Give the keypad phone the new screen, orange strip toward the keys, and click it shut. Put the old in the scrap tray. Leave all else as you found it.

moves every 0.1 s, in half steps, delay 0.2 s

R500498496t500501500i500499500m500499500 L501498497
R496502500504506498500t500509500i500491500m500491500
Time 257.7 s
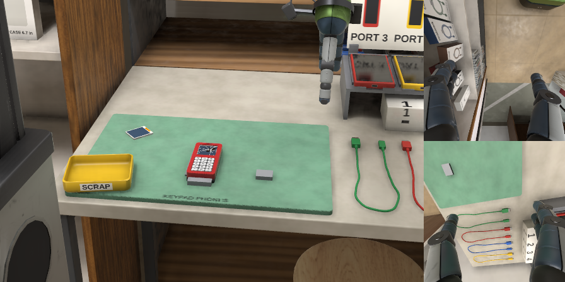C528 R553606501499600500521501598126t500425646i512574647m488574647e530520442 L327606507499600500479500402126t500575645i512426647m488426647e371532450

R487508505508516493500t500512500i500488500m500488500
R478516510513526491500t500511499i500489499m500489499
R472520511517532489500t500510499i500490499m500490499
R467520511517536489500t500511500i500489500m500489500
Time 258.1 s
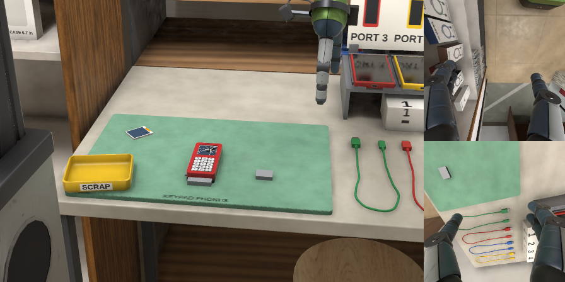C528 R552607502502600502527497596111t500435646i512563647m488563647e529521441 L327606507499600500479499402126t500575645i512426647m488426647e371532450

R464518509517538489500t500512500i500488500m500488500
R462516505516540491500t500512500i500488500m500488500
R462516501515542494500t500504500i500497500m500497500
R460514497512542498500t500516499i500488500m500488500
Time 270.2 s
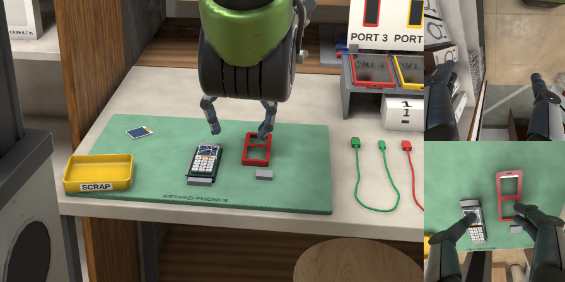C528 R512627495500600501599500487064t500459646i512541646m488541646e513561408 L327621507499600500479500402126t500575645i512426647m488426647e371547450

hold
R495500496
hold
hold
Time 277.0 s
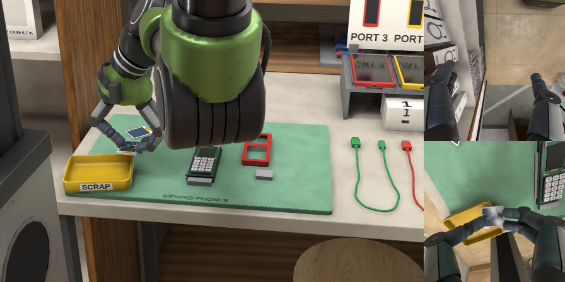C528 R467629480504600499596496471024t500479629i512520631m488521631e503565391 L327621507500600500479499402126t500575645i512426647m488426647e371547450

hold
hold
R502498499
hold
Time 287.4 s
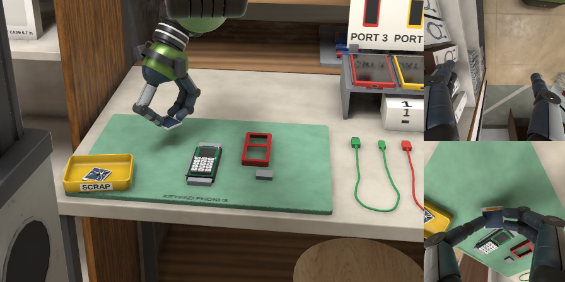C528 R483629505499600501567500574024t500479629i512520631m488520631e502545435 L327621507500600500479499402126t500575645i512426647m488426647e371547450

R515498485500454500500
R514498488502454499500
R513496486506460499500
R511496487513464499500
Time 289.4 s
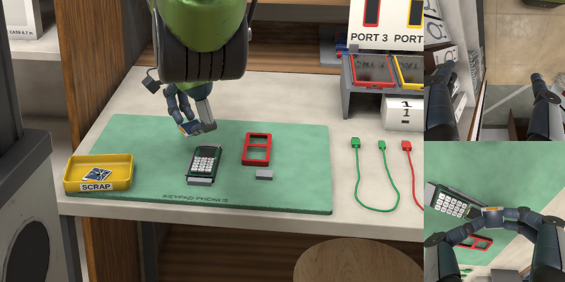C528 R494628497496598519446482582024t500479629i512520631m488520631e500558415 L327621507500600500479499402126t500575645i512426647m488426647e371547450

R513502491479462491500
R513502491479462491500
R515502490485460493500
R514500488491458496500
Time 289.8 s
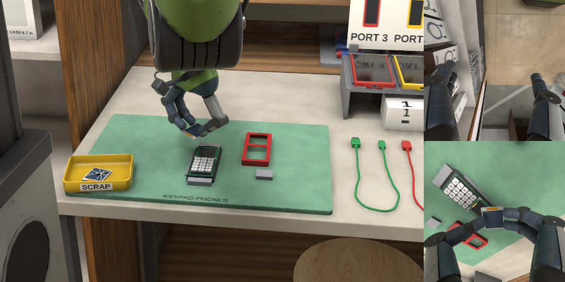C528 R496629495498600508428493569024t500479629i512520631m488520631e499556419 L327621507500600500479500402126t500575645i512426647m488426647e371547450

R515500485496456497500
R516500487499454498500
R516504487502454499500
R514508488502454499500
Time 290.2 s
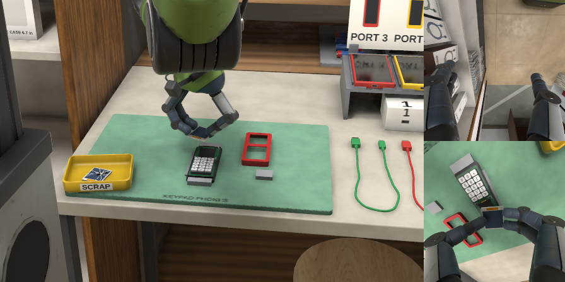C528 R499629493501600500411501545024t500479629i512520631m488520631e498556418 L327621507500600500479499402126t500575645i512426647m488426647e371547450

R512518489502462499500
R509526491500470500500
R506522494500482500500
hold
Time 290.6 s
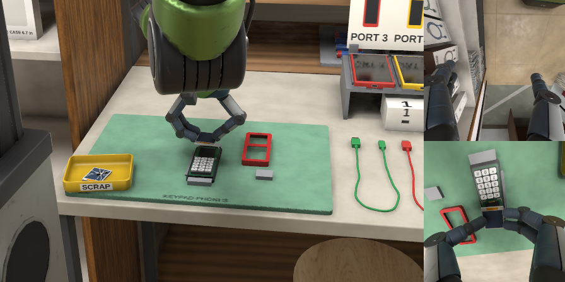C528 R501632492501600500402501520024t500479629i512520631m488520631e499559412 L327621507500600500479500402126t500575645i512426647m488426647e371547450

Ri500493497m500493497
hold
hold
R499504498
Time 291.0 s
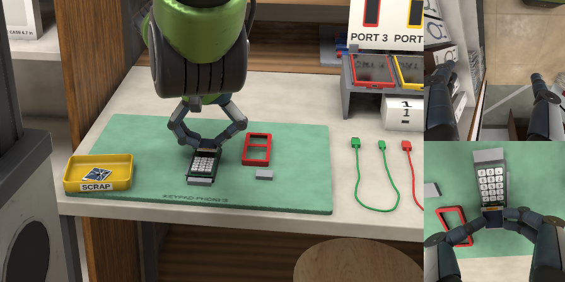C528 R501634492501600500401501514024t500479629i512520631m488520631e500560411 L327621507500600500479499402126t500575645i512426647m488426647e371547450

R497510499
R499514498
R501512497
R501510497
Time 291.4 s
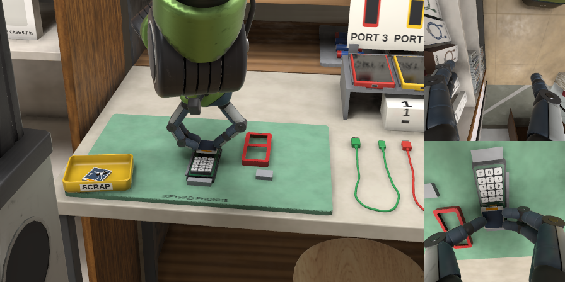C528 R501635492501600500401501514024t500479629i512520631m488520631e499560411 L327621507500600500479500402126t500575645i512426647m488426647e371547450

R501508497
hold
hold
R499502498
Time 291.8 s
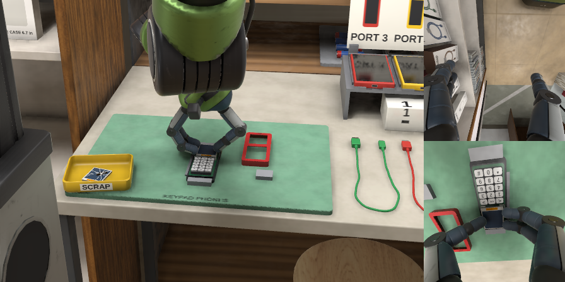C528 R501637491501600500401501514024t500479629i512520631m488520631e499559411 L327621507500600500479500402126t500575645i512426647m488426647e371547450

hold
R496502497
hold
R498498496
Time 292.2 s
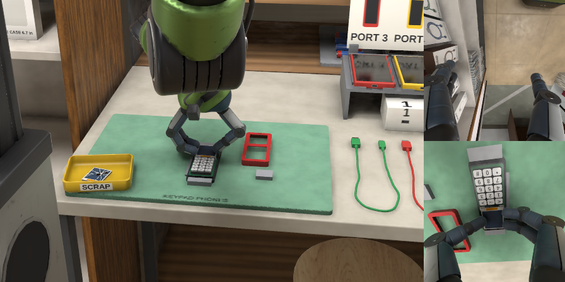C528 R501637491501600500401501514024t500479629i512520631m488520631e499559412 L327621507500600500479499402126t500575645i512426647m488426647e371547450

R501498493
hold
R502498492
R503500494
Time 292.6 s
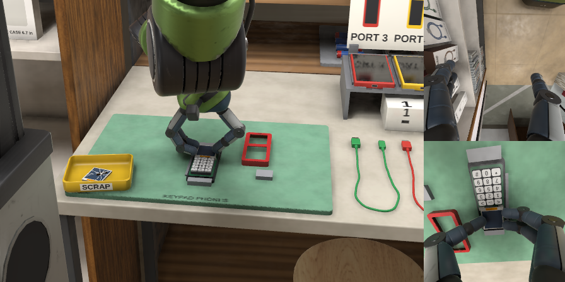C528 R500637491501600500401501514024t500478629i512519631m488519631e499559411 L327621507500600500479499402126t500575645i512426647m488426647e371547450

R503500496
R503500496500500500500
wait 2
Rt500504499i500497499m500497499
Rt500499500i500499500m500499500
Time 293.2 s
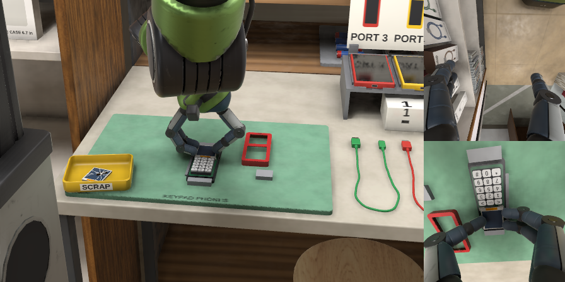C528 R500637491501600500401501514024t500478629i512520631m488520631e499560411 L327621507500600500479499402126t500575645i512426647m488426647e371547450

Rt500498500i500502500m500502500
Rt500497500i500503500m500503500
Rt500496500i500505500m500505500
Rt500494500i500506500m500506500
Rt500496500i500505500m500505500
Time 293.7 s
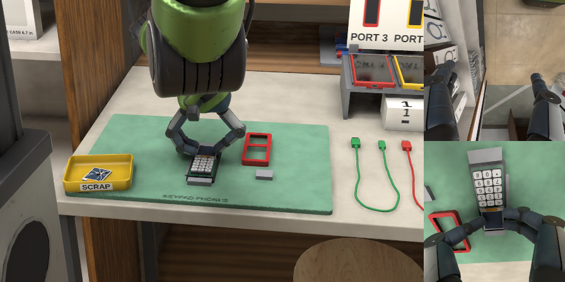C528 R500637491501600500401501514027t500477629i512521631m488521631e499560411 L327621507500600500479500402126t500575645i512426647m488426647e371547450

hold
hold
hold
R502496499
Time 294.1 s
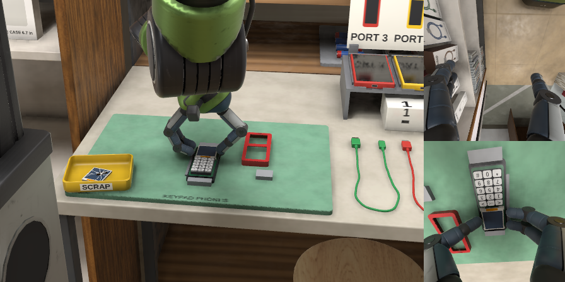C528 R500637491501600500401501514038t500472630i512527631m488527631e499560411 L327621507500600500479499402126t500575645i512426647m488426647e371547450

R502490499
R503476501
R504458500
R521450505
R549450510
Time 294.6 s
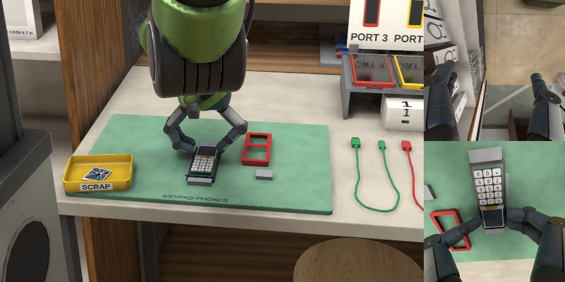C528 R500636491501600500401501514038t500472630i512527631m488527631e499560411 L327621507500600500479500402126t500575645i512426647m488426647e371547450

R577462515
R597476520
R600486520
R590492519498500501500
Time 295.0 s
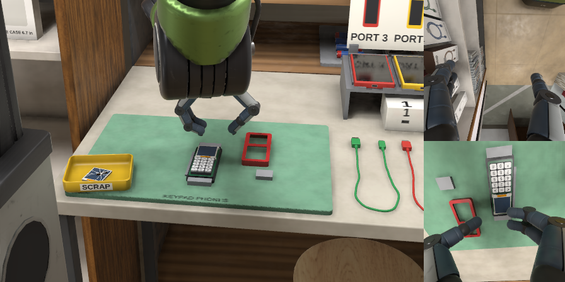C528 R508627493501600500401501514038t500472630i512527631m488527631e502560410 L327621507500600500479500402126t500575645i512426647m488426647e371547450

R566494512
R535496506
hold
hold
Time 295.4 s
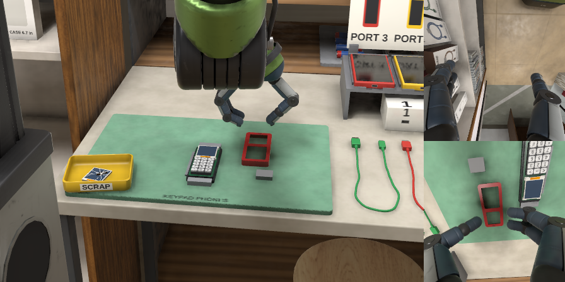C528 R524626497500600499401500514038t500472630i512527631m488527631e506559413 L327621507500600500479499402126t500575645i512426647m488426647e371547450

hold
Rt500498502i500502502m500502502
Rt500488511i500512510m500512510
Rt500471516i500529516m500529516
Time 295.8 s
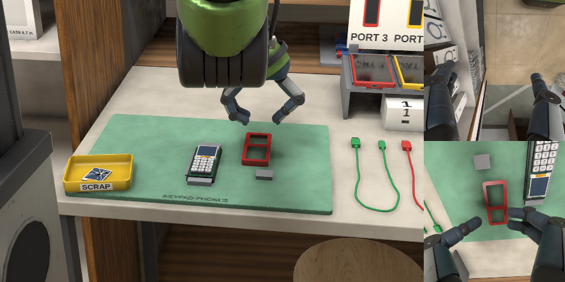C528 R525625497500600499401500514038t500472630i512527631m488527631e507559414 L327621507500600500479500402126t500575645i512426647m488426647e371547450

Rt500461513i500535513m500535513
Rt500468506i500529506m500529506
Rt500483500
Rt500493499i500510499m500510499
